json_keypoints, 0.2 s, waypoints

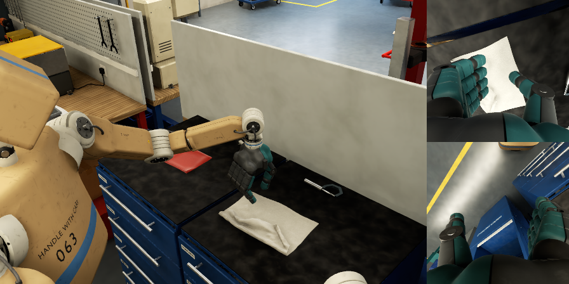R 660 -242 179, 0 0 -100, 0 100 0, 156, tips 0 -96 181, 43 93 184, 14 93 184, -14 93 184, -43 93 184. L 516 527 81, 0 0 -100, 85 53 0, 51, tips 0 40 180, 43 -36 183, 14 -36 183, -14 -36 183, -43 -36 183. Camera 522 -673 1001, -10 85 -52, 99 7 -7
{"right": {"points": [660.4, -241.3, 298.6, 660.1, -329.9, 178.8, 660.0, -153.5, 178.3], "thumb": [0.0, -95.8, 180.6], "index": [42.7, 92.9, 183.7], "middle": [14.2, 92.9, 183.7], "ring": [-14.2, 92.9, 183.7], "little": [-42.7, 92.9, 183.7]}, "left": {"points": [515.5, 526.5, 201.3, 545.9, 545.2, 81.4, 486.0, 507.8, 81.2], "thumb": [0.0, 40.0, 180.5], "index": [42.7, -36.4, 183.4], "middle": [14.2, -36.4, 183.4], "ring": [-14.2, -36.4, 183.4], "little": [-42.7, -36.4, 183.4]}}

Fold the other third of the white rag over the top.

{"right": {"points": [659.5, -241.8, 298.6, 659.5, -330.2, 178.7, 659.4, -153.8, 178.4]}, "left": {"points": [512.2, 533.9, 198.6, 536.5, 560.6, 78.8, 489.4, 508.1, 78.3], "thumb": [0.0, 40.1, 180.4], "index": [42.7, -36.3, 183.3], "middle": [14.2, -36.3, 183.3], "ring": [-14.2, -36.3, 183.3], "little": [-42.7, -36.3, 183.3]}}
